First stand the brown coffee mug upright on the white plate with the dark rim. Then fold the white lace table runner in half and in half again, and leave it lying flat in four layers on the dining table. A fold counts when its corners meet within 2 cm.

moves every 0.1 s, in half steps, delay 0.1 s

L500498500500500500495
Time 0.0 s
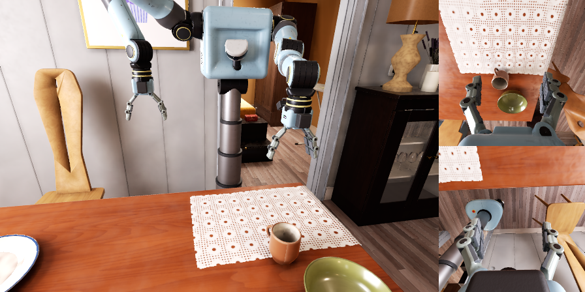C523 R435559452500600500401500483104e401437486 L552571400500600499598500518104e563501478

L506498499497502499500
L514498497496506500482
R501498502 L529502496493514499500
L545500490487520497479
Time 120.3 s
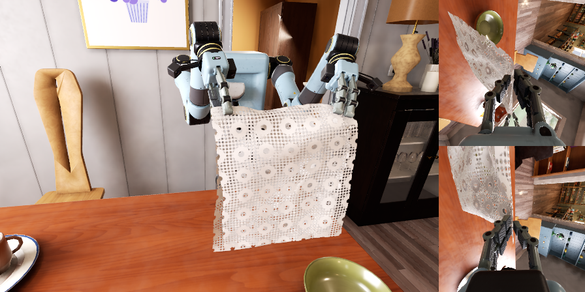C523 R501530367522565428511425435003e481553459 L570533379476561425511425435005e578555477

R570498513 L570498513
R553498511 L552500509
R516498505 L515498503
R489498501 L489498501
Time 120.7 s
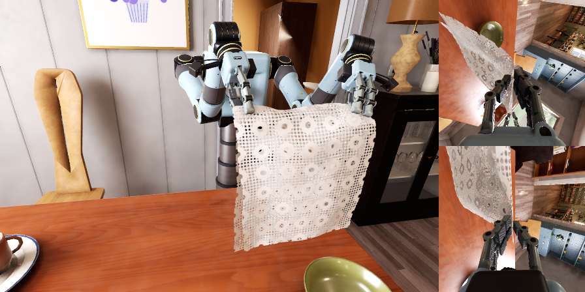C523 R513529369522566428512425435003e489552461 L582533381475561425511425435005e587555478

R484498499 L487498500
hold
L500498500
hold
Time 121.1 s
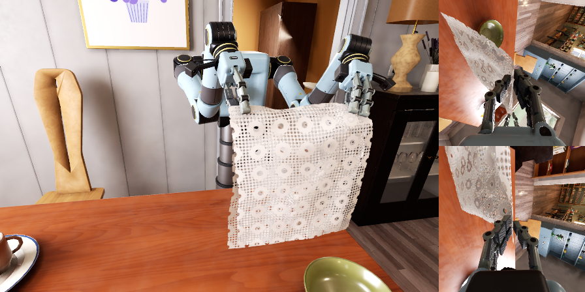C523 R510529368522565428511425435003e487552461 L580533381476561425511425435005e586555478

L498498501
hold
hold
hold
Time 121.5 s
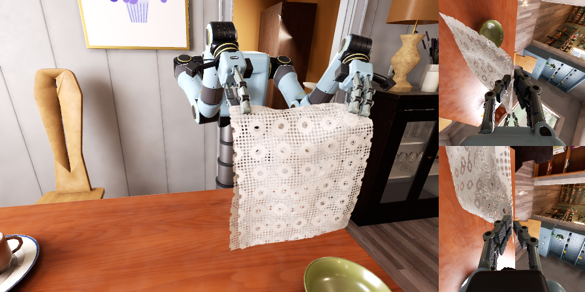C523 R510529368522565428512425435003e488552461 L580532380476561425511425435005e586555478

L498498501
L496498502
hold
hold
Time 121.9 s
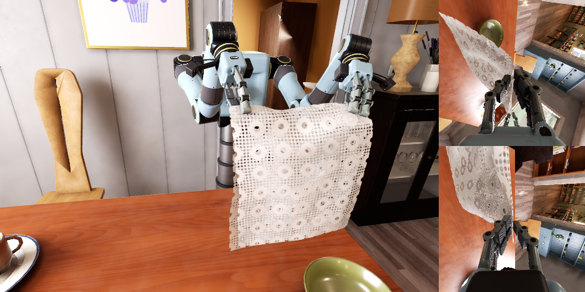C523 R510529368522565428512425435003e488552461 L580532380476561425511425435005e585555478

hold
hold
hold
hold
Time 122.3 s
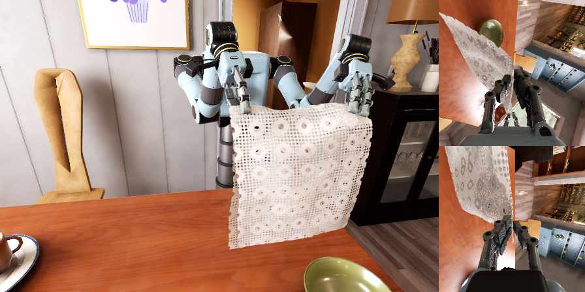C523 R510529368522565428512425435003e488552461 L579532381476561425511425435005e585555478

hold
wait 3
R503504487 L503504487
R508512476 L504514478
R509528478502500499500 L506534477503500501500
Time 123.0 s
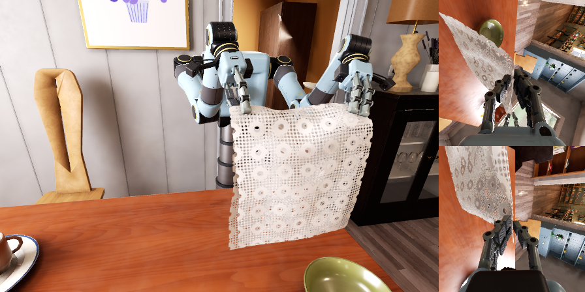C523 R510529368522565428512425435003e487552461 L580532380476561425511425435005e585555478

R508548494506498499500 L504552491505500502500
R501564524509498500500 L499566523507500501500
R493572551511498499500 L494574553510500502500
R488572572512496496500 L490572573511500503500
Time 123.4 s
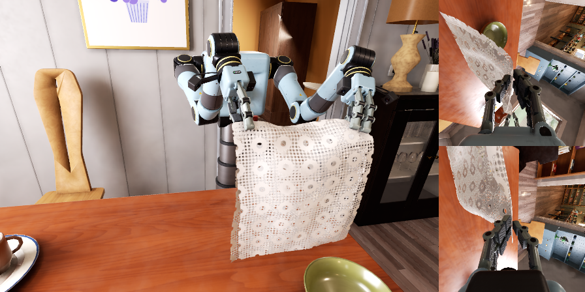C523 R512537365523568430512427433003e487555462 L581541377475563427512427433005e586559479

R485566580512492494500 L488566581510500502500
R484562583511492494500 L487564583510500502500
R485562584510492493500 L485562584
R485564584507492492500 L485562584505502502500
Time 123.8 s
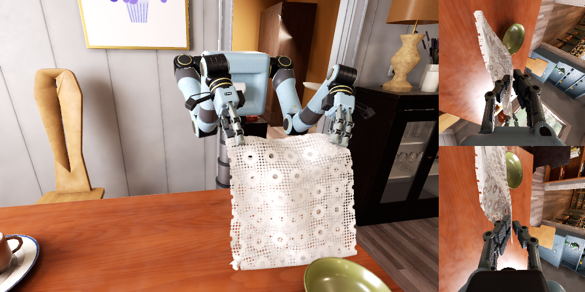C523 R510552380527572436512431429003e486571472 L579556392475567430513431429005e583575490

R484566583503492494500 L484564583
R482566579501492493500 L486564582499502503500
R484568578499492489500 L487564579496504502500
R484570578496492488500 L487566579494504501500
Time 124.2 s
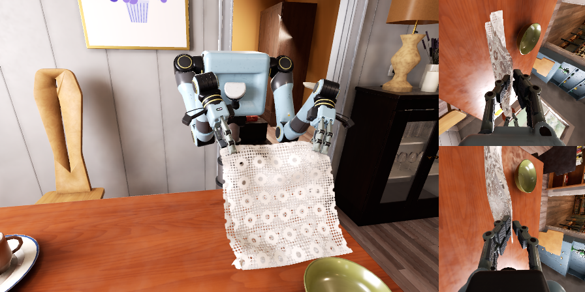C523 R507567399535571439513432428003e483586486 L575571411473568432513432428005e580589505

R485570575494490489500 L486568577494502501500
R484572574493490490500 L487568574489502501500
R485574571490492489500 L488570572487504500500
R487574570486494491500 L489572571485504501500
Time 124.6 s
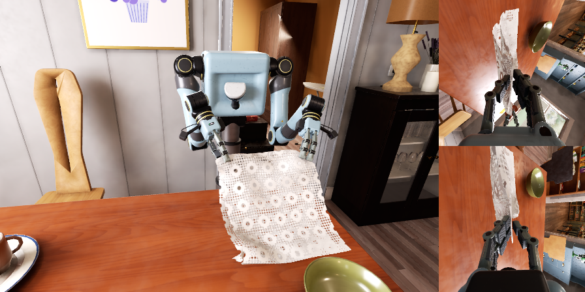C523 R504582415544566439513428431003e474599507 L573585427471564428512428431005e576601527

R486574568485496492500 L488572569485504501500
R487578565483498493500 L489572566484502499500
R486580564483498493500 L488574565482500496500
R487582563482498496500 L489576562482500496500
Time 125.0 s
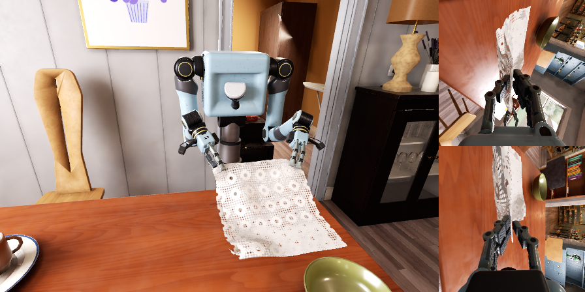C523 R501598429550556434511421440003e465606535 L570600441469555422511421440005e574606555

R488582560482500496500 L488578560480500497500
R491582561482500496500 L491578561480500497500
R489578562482500496500 L490574564483500498500
R487566563483500498500 L490560564485500497500
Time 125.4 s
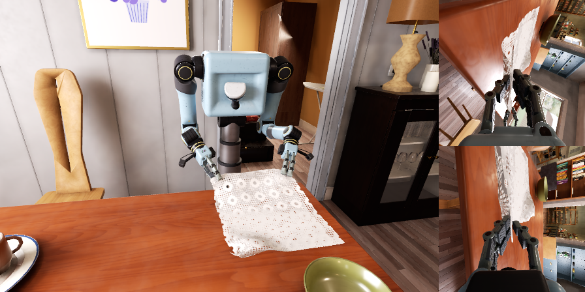C523 R499615442553546429509413451003e459602561 L568616454471544415508413451005e570602580

R488550560486500498500 L489546557487500497500
R492532545 L492530545493500499500
R494516528497500499500 L495518530497500499500
R497508513 L498506514
